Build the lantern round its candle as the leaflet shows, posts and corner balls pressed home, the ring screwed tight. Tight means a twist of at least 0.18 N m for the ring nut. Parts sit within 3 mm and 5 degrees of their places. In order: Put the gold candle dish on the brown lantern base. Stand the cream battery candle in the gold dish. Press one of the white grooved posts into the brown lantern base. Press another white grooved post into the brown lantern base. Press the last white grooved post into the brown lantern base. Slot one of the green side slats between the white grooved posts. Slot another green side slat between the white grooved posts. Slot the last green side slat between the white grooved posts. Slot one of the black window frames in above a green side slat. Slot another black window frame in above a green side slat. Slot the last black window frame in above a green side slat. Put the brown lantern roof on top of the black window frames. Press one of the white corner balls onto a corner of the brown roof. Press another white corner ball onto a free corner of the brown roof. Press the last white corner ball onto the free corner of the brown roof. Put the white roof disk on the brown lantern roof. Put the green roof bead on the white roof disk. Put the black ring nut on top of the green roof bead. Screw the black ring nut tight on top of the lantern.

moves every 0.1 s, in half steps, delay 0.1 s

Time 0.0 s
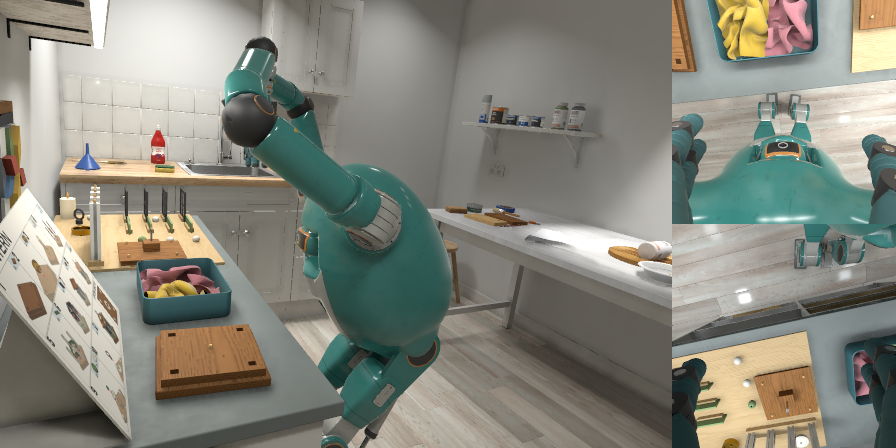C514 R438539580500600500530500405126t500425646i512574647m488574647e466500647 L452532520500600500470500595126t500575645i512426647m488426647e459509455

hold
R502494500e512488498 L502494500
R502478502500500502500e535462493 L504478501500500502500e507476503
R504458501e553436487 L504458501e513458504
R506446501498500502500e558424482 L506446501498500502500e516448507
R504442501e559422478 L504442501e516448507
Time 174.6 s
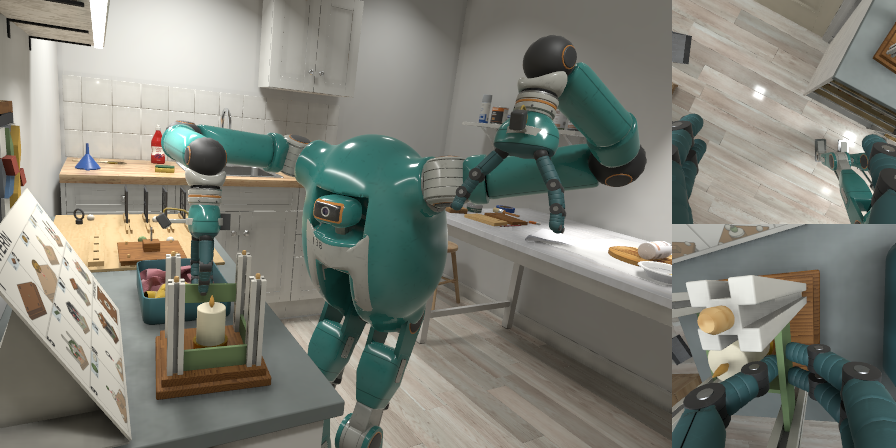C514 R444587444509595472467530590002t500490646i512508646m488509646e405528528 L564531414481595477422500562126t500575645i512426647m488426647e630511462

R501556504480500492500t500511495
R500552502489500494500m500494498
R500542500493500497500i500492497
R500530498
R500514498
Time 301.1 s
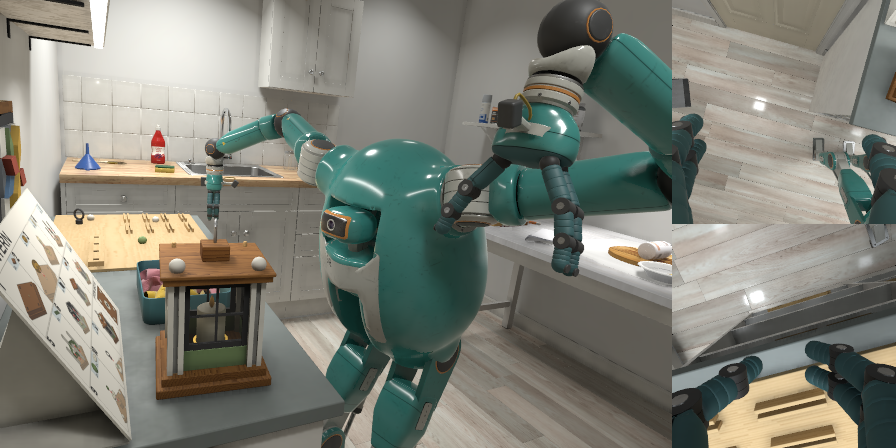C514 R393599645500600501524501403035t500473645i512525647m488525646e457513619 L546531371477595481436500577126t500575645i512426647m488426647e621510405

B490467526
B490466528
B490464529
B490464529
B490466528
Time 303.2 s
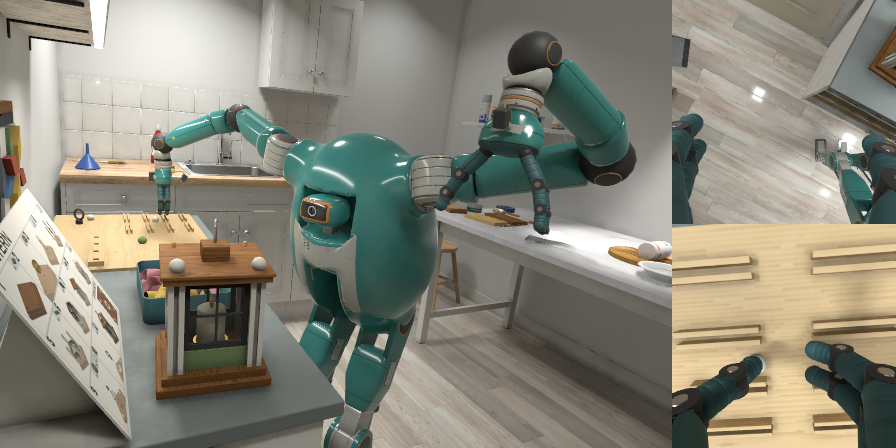C514 R351599648500600500543500410035t500473645i512525647m488525646e418513634 L556531410481595477422500562126t500575645i512426647m488426647e623510459

R472504524
R466506531500502500500
R472506522e449504457
R484510509e456490456
R495512505e474494473
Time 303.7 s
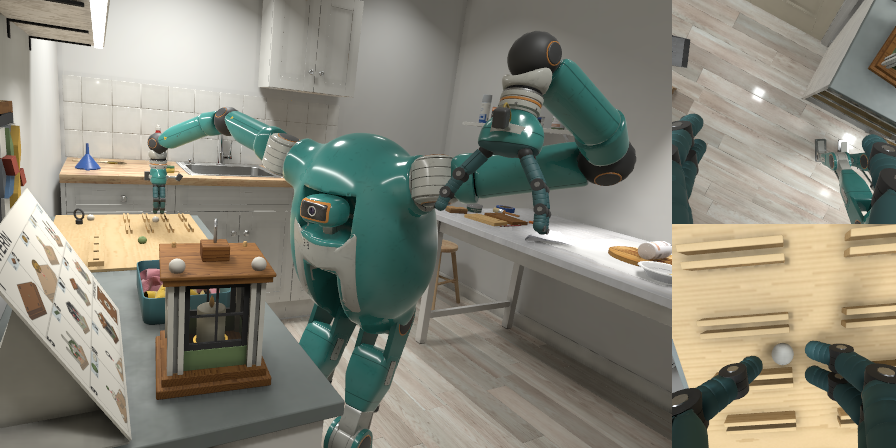C514 R344601654500600500543500410035t500473645i512525647m488525646e407515625 L556531410481595477422500562126t500575645i512426647m488426647e623510459

Re490498490
hold
hold
R500506498
R497514496
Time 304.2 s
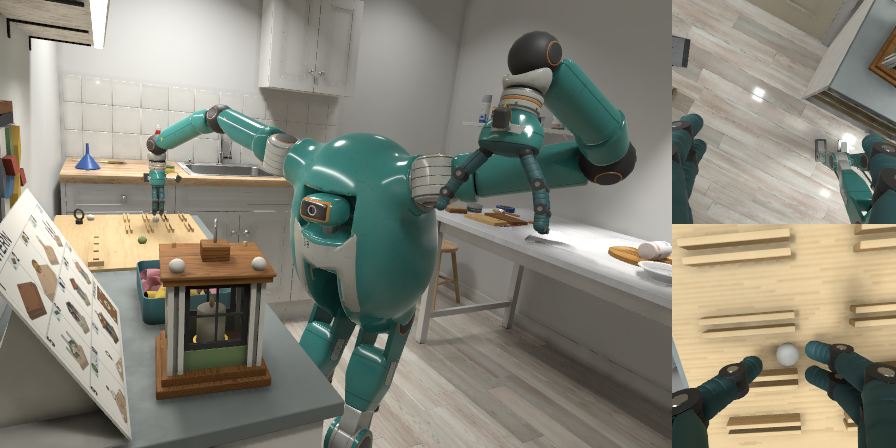C514 R343602654500600500543500410035t500473645i512525647m488525646e405515624 L556531410481595477422500562126t500575645i512426647m488426647e623510459

R495524497
R495530497
R497526496
R500518500
R500510500
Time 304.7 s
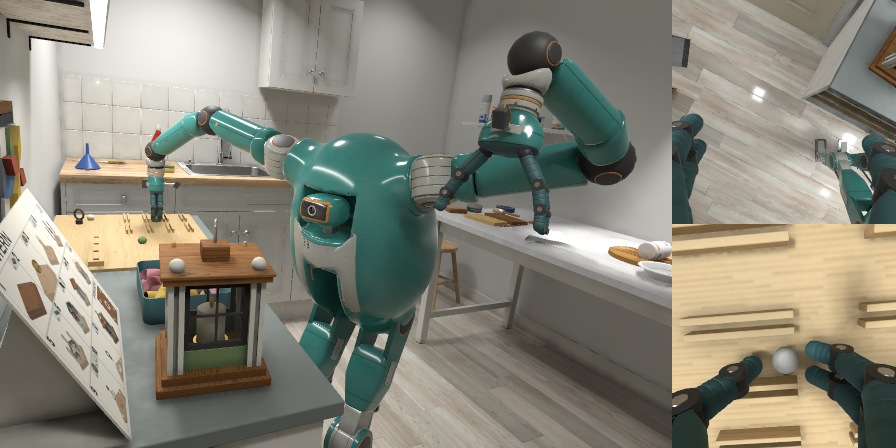C514 R343608653500600500543500410035t500473645i512525647m488525646e400517618 L556531410481595477422500562126t500575645i512426647m488426647e623510459

hold
hold
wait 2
Rt500505500i500495500m500496500
hold
R500500502t500505500i500495500m500496500
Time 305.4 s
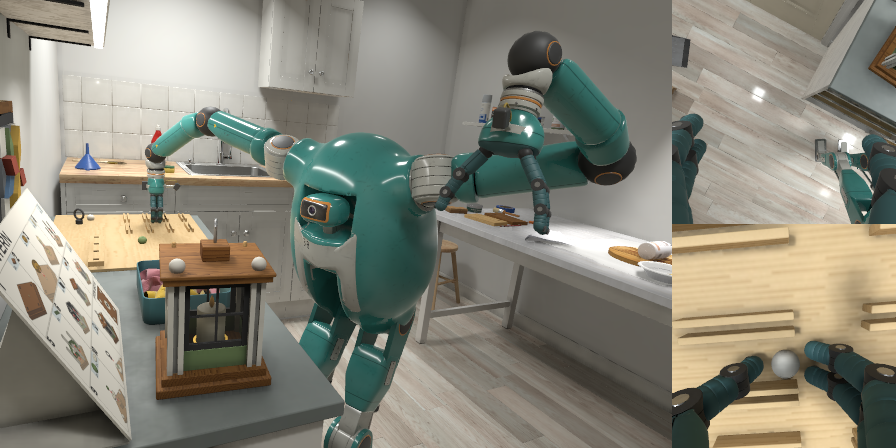C514 R343609653500600500543500410028t500477645i512522647m488522646e399518618 L556531410481595477422500562126t500575645i512426647m488426647e623510459

R500500502t500505500i500495500m500496500
Rt500505500i500495500m500496500
Rt500505500i500495500m500496500
Rt500505500i500495500m500496500
Rt500502500i500495500m500496500
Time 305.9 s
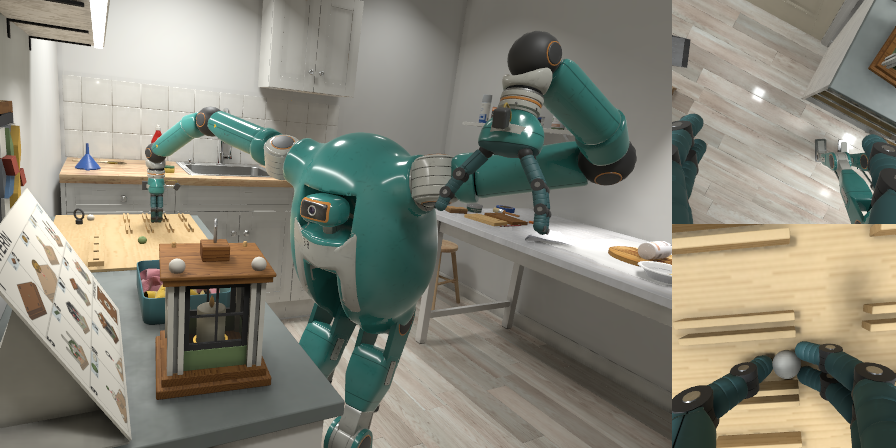C514 R343609653500600500543500410017t500483646i512516647m488518647e399517618 L556531410481595477422500562126t500575645i512426647m488426647e623510459

Ri500498499m500499500
Rt500506498i500496498m500497499
Rt500510496i500493497m500494498
Rt500511495i500492497m500493497
R500494500t500511495m500491497
R500482500t500510496
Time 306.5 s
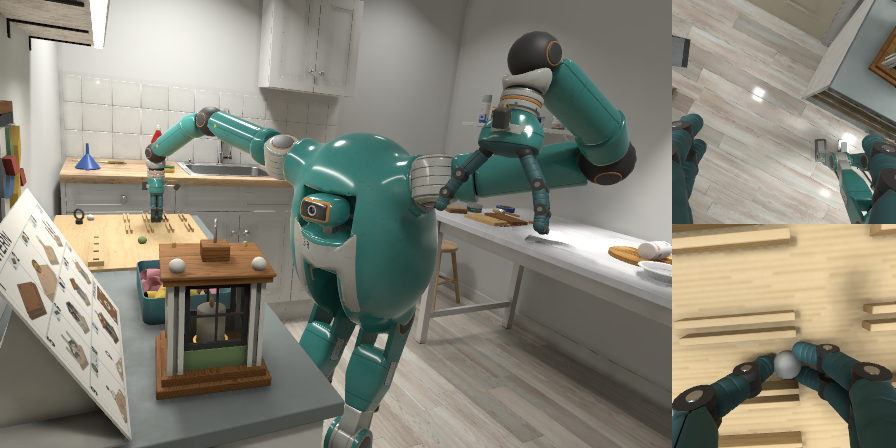C514 R343609653500600500543500410014t500485645i512514646m488517646e400517618 L556531410481595477422500562126t500575645i512426647m488426647e623510459

R504466491498500500500i500493498
R512450477498498500500e542460534
R523448452500494500500e554446536
R535454420502490500500e564440536
R540462394500488500500
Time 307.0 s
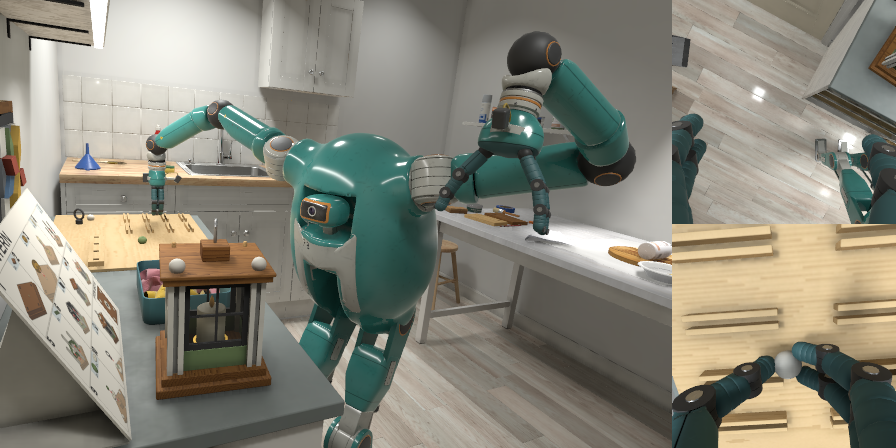C514 R346599646500600500545500411014t500485645i512515646m488517646e412506627 L556531410481595477422500562126t500575645i512426647m488426647e623510459

R544472385498486500500
R546474385498486500500
R550476382500486498500e531468504
R550476382500486498500e523478502
R548476384498486498500e516482499
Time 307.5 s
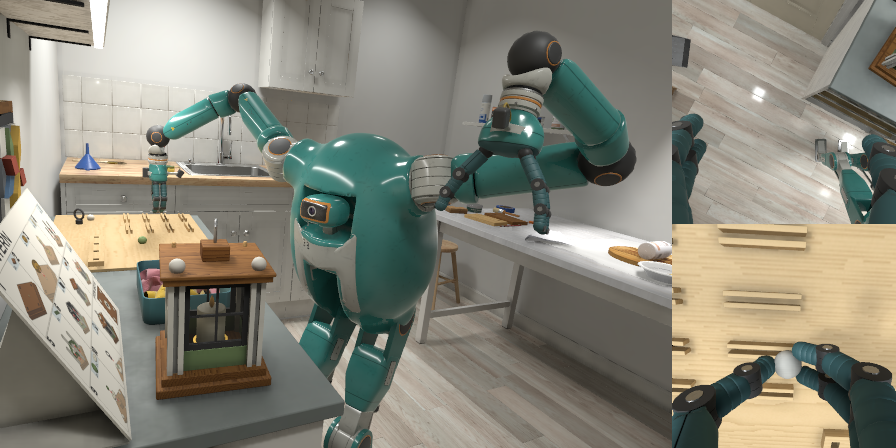C514 R359591614499600501556501417014t500485645i512515646m488517646e423495629 L556531410481595477422500562126t500575645i512426647m488426647e623510459

R550476384498486498500e507486494
R550474382498486498500e499492494
R550474382500486498500e490498490
R548474382500486498500e479506488
R548474382498486498500e469512486
